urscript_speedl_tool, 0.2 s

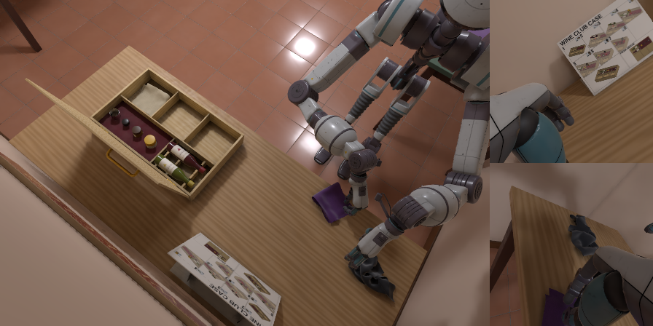R 568 1333 397, -13 99 -2, 17 0 -99, 5, tips 21 45 153, 30 71 155, 6 71 155. L 508 1172 179, -5 100 -6, 65 8 75, 75, tips 21 -10 153, 30 -105 155, 5 -106 154. Base. Camera 2197, 7 91 40, 100 -8 0

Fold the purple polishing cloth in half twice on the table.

speedl(in_tool([-0.045, -0.018, -0.004, -0.05, 0.13, -0.32]), a=5) # right
rq_move(235) # right
set_thumb([0.000, -0.009, 0.000]) # right
set_index([0.000, 0.010, 0.000]) # right
set_middle([0.000, 0.008, 0.001]) # right
speedl(in_tool([0.000, 0.000, 0.000, 0.00, 0.00, 0.00]), a=5) # left
rq_move(94) # left
set_thumb([0.000, 0.000, 0.000]) # left
set_index([0.000, 0.000, 0.000]) # left
set_middle([0.000, 0.000, 0.000]) # left
set_base([0.000, 0.000, 0.00])
